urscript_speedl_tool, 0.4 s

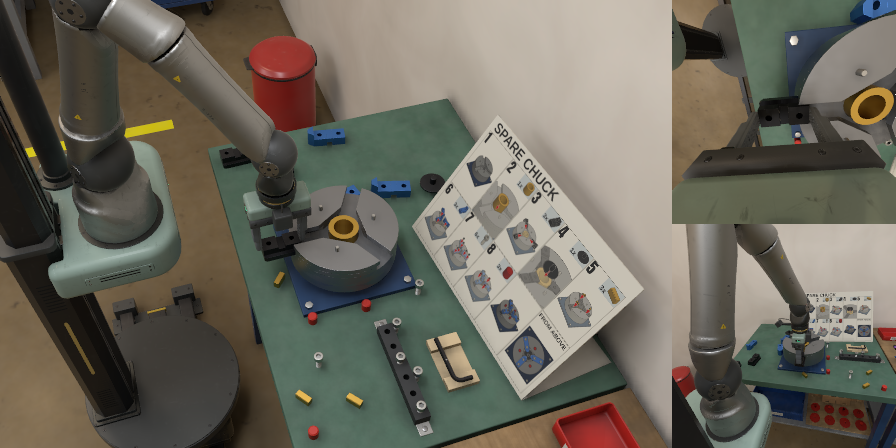R -90 1029 799, -1 100 1, 95 0 31, 72. Base. Camera 1140, 1 78 63, 100 -1 0

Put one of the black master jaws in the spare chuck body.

speedl(in_tool([0.001, 0.023, 0.000, 0.00, 0.00, 0.01]), a=5)
rq_move(112)
set_base([0.000, 0.000, 0.000])
